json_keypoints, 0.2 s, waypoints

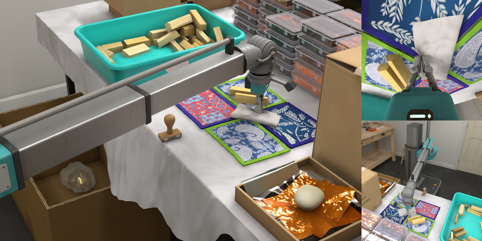R 288 -1091 21, 0 -5 -100, -57 82 -5, 2. Camera -865 -162 888, 74 -42 -53, -50 -87 -1
{"arm": {"points": [287.3, -1084.6, 140.4, 294.3, -1100.2, 21.1, 281.4, -1081.8, 20.0]}}

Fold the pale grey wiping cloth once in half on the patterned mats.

{"arm": {"points": [288.0, -1084.9, 140.0, 299.2, -1106.7, 21.0, 277.8, -1075.8, 19.3]}}
